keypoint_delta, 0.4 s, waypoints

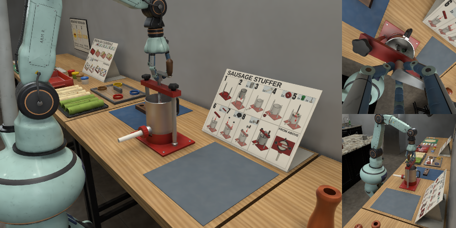R -56 283 1042, 2 100 -3, 62 -4 -79, 21, tips 0 -19 146, 17 10 146, -15 9 146. Base. Camera 566, -1 40 92, 100 3 0

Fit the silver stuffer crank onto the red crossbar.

R500506499509499489490500512t501519490i474483481m522486485 B500500500
